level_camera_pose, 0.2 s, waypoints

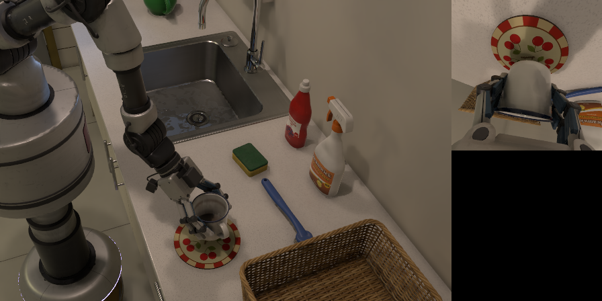R 3 888 661, 60 74 -31, 46 0 89, 81. Camera 1879, 3 71 71, 100 -4 0
R501722415560574469546500589081

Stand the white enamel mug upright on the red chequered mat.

R500728413559574468547500588063
